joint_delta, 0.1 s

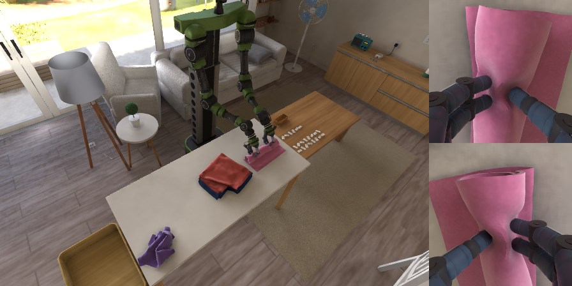R joints -14 12 78 -22 -38 -154, 651 -130 824, 26 -1 -96, -96 3 -26, 19, tips 0 -18 146, 12 19 147, -12 19 147. L joints -20 14 75 -26 -38 -147, 646 47 824, 26 0 -96, 96 0 26, 18, tips 0 18 147, 12 -18 148, -12 -16 147. Torso joints 672. Base. Camera 1259 -1083 2140, -49 45 -75, 63 78 5

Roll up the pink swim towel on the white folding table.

R500497498498504503485t500502499i500495500m500494500 L498493503497502504484t500497499i500508499m500506500 B500500500
